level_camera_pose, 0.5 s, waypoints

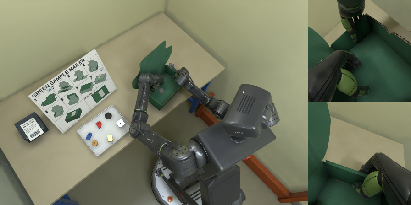R 251 1246 828, -31 91 29, 67 0 74, 4, tips 14 26 123, 20 44 124, 4 45 125, -13 46 121, -28 49 109. L 126 1256 734, -1 100 0, -67 -1 -74, 58, tips 15 -10 125, 21 -83 125, 4 -83 125, -12 -84 121, -28 -86 109. Base. Camera 1280, 8 89 44, 100 -8 0
R563812457469591529567500574004t500500500i500500500m500500500r500500500l500500500 L531814433499600500433499426058t500500500i500500500m500500500r500500500l500500500 B500500500

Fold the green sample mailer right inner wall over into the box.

R565812457472591532575500567000t505525492i499486493m502491494r501497498 L531814433499600500432499426058
